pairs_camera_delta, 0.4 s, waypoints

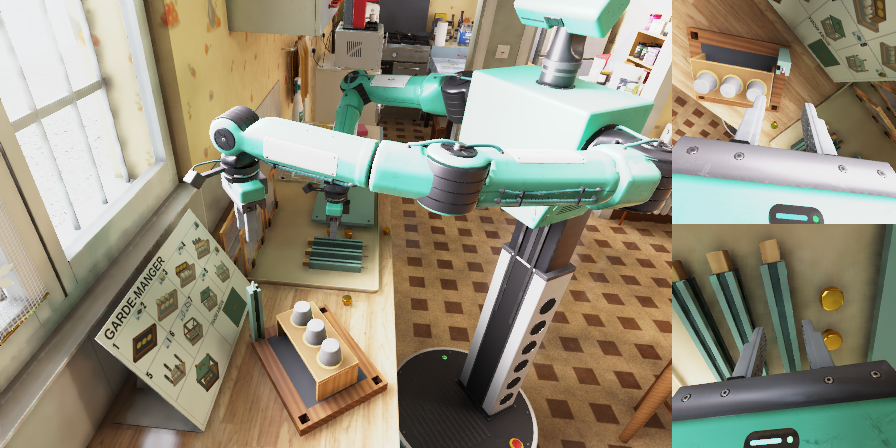R -5 23 1340, -3 83 56, 9 -56 83, 39. L -180 10 841, -3 82 56, -52 -50 70, 40. Base. Camera 837, 4 -83 -56

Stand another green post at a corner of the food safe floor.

R: position x=-2 y=+36 z=+24 rotation rx=+0.2 ry=+0.2 rz=+0.6 | L: position x=+1 y=+0 z=+0 rotation rx=+0.1 ry=+0.0 rz=+0.0 | base forward=+0 left=+0 turn_left=+0.0
